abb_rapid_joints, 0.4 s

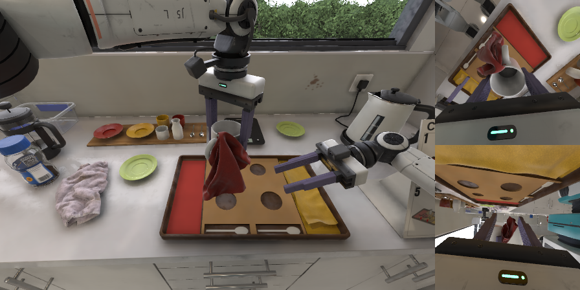R joints 36 59 -35 88 134 -79 102, 445 -198 108, -4 94 -34, -100 -2 6, 60. L joints 119 -4 -108 59 -56 89 19, 496 -47 198, 0 0 -100, 64 77 0, 78. Torso joints 334. Base. Head -3 39. Camera 156 -4 464, 78 -4 -63, -5 -100 0
T_ROB_R: MoveAbsJ [36.0,59.4,-34.7,88.3,134.3,-79.4,102.4], vmax, fine, tool0;
T_ROB_R: g_MoveTo 60.4;
T_ROB_L: MoveAbsJ [118.6,-4.2,-108.1,58.9,-55.6,89.0,18.7], vmax, fine, tool0;
T_ROB_L: g_MoveTo 78.3;
Set_torso [333.9];
Set_base [0.0,0.0,0.0];
Set_head [-3.0,39.0];

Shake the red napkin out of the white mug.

T_ROB_R: MoveAbsJ [35.2,60.6,-35.9,89.8,133.1,-77.0,100.5], vmax, fine, tool0;
T_ROB_L: MoveAbsJ [119.2,-3.9,-110.0,58.6,-54.0,88.3,32.4], vmax, fine, tool0;
T_ROB_L: g_MoveTo 68.4;
Set_torso [335.8];
Set_base [-0.1,0.1,0.0];
